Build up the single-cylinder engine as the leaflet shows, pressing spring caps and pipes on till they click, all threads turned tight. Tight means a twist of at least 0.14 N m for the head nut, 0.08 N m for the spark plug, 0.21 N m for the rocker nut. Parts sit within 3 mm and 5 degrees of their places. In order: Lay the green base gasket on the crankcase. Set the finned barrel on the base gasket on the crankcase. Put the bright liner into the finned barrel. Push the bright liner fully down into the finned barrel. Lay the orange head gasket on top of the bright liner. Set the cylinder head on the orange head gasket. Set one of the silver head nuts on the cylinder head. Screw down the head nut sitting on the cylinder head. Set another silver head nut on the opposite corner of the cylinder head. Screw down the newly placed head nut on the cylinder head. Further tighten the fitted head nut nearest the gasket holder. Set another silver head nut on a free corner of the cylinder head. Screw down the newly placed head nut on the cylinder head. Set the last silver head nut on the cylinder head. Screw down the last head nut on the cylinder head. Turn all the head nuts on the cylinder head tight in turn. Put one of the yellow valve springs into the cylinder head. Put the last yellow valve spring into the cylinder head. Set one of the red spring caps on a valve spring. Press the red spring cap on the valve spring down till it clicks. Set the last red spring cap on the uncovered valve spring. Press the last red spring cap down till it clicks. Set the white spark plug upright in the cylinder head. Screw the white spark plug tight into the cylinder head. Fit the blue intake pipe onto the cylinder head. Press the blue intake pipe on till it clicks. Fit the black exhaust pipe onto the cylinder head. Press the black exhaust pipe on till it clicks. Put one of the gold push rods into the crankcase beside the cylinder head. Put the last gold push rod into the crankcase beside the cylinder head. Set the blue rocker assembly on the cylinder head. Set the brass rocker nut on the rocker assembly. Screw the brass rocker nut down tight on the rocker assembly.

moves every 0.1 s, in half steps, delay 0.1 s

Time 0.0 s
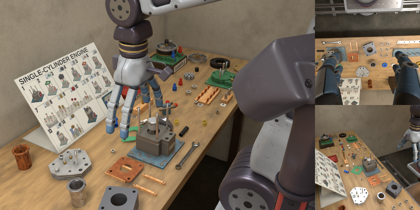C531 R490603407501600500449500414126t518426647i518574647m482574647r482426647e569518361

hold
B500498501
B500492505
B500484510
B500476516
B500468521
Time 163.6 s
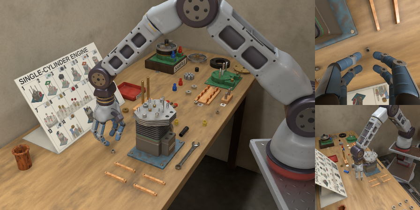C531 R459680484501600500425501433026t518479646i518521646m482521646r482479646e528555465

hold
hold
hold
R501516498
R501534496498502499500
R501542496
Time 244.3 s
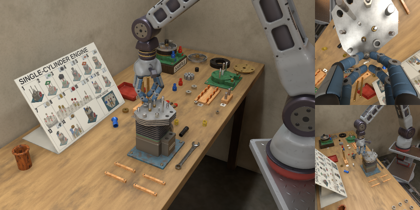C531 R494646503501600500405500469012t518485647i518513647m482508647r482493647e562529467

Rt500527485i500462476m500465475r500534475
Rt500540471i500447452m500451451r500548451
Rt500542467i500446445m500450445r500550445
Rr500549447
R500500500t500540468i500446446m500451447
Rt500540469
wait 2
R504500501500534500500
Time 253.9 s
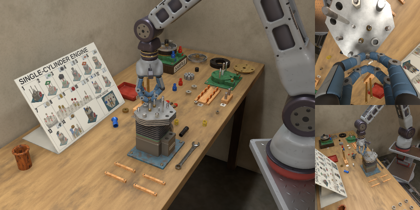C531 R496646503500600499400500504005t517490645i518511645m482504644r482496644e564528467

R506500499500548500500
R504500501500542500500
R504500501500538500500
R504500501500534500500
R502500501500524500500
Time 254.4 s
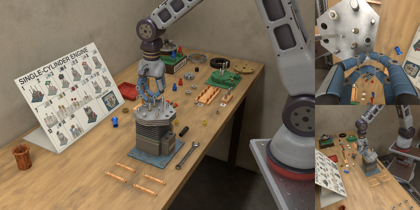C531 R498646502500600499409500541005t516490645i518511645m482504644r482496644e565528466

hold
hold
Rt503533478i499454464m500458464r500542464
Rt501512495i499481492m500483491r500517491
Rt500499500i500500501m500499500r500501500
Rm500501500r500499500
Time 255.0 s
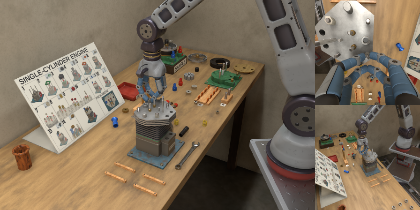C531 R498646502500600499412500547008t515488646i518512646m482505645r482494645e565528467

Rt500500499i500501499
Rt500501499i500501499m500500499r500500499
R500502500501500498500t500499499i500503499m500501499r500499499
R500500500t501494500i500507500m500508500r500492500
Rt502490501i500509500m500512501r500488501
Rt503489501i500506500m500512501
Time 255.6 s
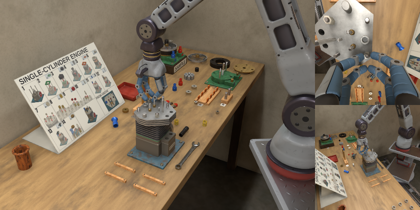C531 R498646502501600500412501548021t516482645i518519646m482512645r482487645e565528467

Rt502494501i500502500m500508501r500492501
Rt502496501i500500501
Rm500502501
Rt501499501
hold
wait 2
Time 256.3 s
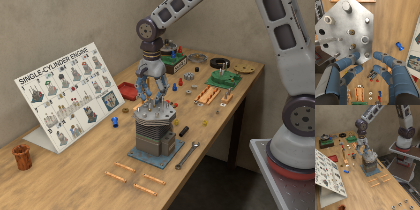C531 R498646502501600500412501548030t519476647i518521647m482521647r482479646e565528467

R501480498t500503500i500498500m500499500r500501500
R502458497t499505499i500493498m500493498r500506499
R502432487502494501500t499518494i500475490m500475490r500524491
R503424468500484500500t499529486i500460477m500460477r500539478
R509426431500468500500t500499500i500504501m500504501r500497501
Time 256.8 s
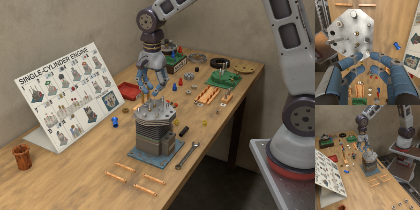C531 R498632498500600500409500541000t518491642i518501639m482505641r482494641e571524462

R513444400500454500500t500490504i500517507m500514505r500486505
R518466383500446500500t500489504i500519507m500515505
R515492387498446499500m500510503
R511538413498458499500t500498501i500504501m500504501
R505576443498474499500t500500501m500501501
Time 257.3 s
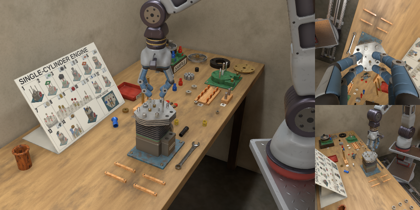C531 R502628473500600501400500502024t518480646i518520646m482520646r482481646e581520451

R503584471498488499500
R502562489
R500532500499498502500
hold
R500500500500500500500
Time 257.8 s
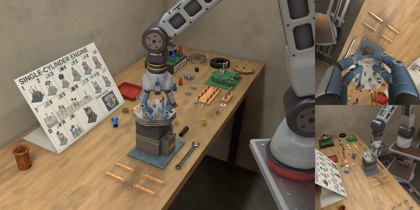C531 R502642469501600500400501496023t518480647i518520647m482520647r482481646e575522452

hold
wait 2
R500508500500506500500
R500516500500512500500
R500520500500510500500
R500518500
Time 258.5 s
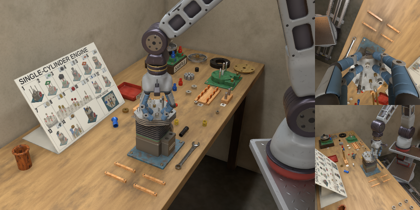C531 R502644469501600500400501502023t518480647i518520647m482520647r482481646e573522452

hold
R500504500
hold
hold
R498502499500506500500t500504500i500497500m500497500r500503500
R497502501499516502500t500506500i500495500m500495500r500505500
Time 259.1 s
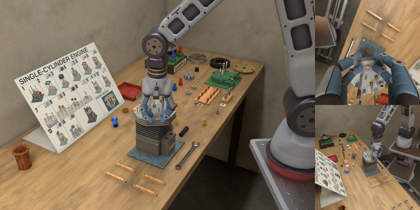C531 R502646469500600500400500503022t518481647i518519647m482519647r482481646e572522452

R493502503492540504500t500506500
R492500504484566509500t500506500i500495500m500495500r500499500
R492498509474590516500i500495500m500496500
R492496512469606527500t500511495i500484494m500485494r500515495
R495498514471616531500t500522487i500468481m500468481r500532483
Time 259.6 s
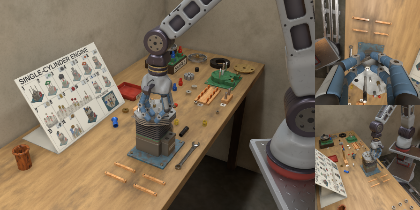C531 R499645470485598489421495561004t518491646i518511646m482513647r482485645e576521454

R498498513479614527500t500527482i500463473m500460472r500541475
R498500511489594509500t500519488i500474482m500466478r500533480
R494502508494572491500t500511493i500483490m500474486r500524488
R494502508495560482500t500504497i500493496m500483492r500514494
R495502507496556481500t500497501i500503501m500493498r500505499
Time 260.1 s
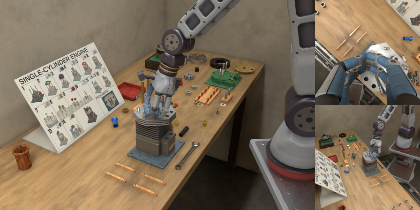C531 R498645473473596497483498599000t518495643i518505643m482511645r482489644e580520453

R498502503498536489500t500494502i500509503m500498500r500500501
Rt500495501r500501500
R500504500t500504498i500499500m500487495r500511496
R500504500501502498500t500521488i500476485m500466479r500533480
Rt500534476i500460466m500451458r500548460
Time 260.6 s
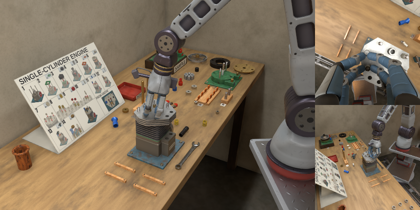C531 R498645474479598501504500600000t518493643i518505641m482512646r482487645e578520453

Rt500535471i500458459m500448449r500551451
Rt501534473i500460463m500449451r500550454
Rt501535473i500461463m500449451r500550454
Rt500528481i500468474m500456466r500542468
R500502500500500500500t500510495i500488493m500482492r500517492
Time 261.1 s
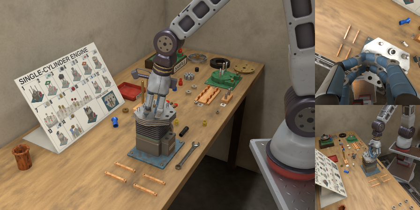C531 R498645474480598500503500600000t518493642i518502640m482511645r482489644e578521453

R501502498502496501500t499500500i500499500m500500501r500501500
R501500498503484507500t500499500i500499500r500499500
R502500497502470511500i500500499m500501500
R503500495503456514500t500500499i500500499
R505500493501444516500t500499499i500501499m500502499r500500499
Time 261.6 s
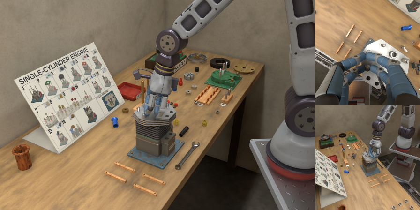C531 R498644473473596496478498598000t518490643i518504640m482514646r482487645e580520453

R506500495500436517500t500500499i500501500
R505502493507424505500
R502504489517406485500t500501500
R502506487527394472500
R506506487532392468500
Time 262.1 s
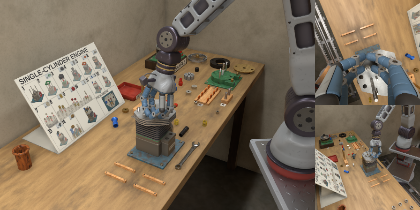C531 R500645470485598488420495560000t518490643i518505640m482515645r482486644e576521455

R510506490530392477500
R513504495521390488500
R517500500511386495500
R517500504506384499500r500501500
R512500504502412501500
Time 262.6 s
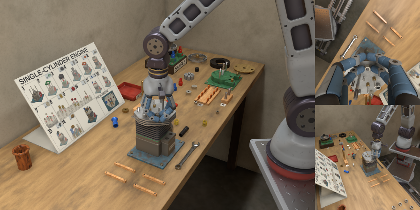C531 R504646470500600500407500464000t518490643i518505640m482515645r482485645e574522452

R504500501500458500500
R500500500
Rr500501500
Rt500497501i500505503m500503502r500496502
R500500500500502500500t501496504i500508507m500500502
R500500500500504500500t501497503i500506506m500498501
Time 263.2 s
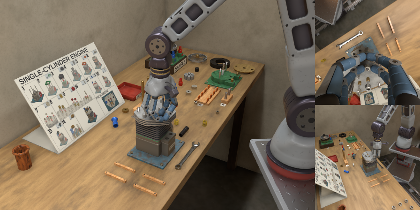C531 R504646470500600500415500448004t518488644i518509643m482516646r482484646e574522452

R498500499500514500500t501500503m500497501
R497502498500526500500t500499501i500501501m500499500r500501500
R492502497500554500500t500512495i500482492m500482492r500520492
R488502496500588500500t500527484i500462475m500463476r500540477
R484500499492608502500t500535475i500454461m500452461r500548463
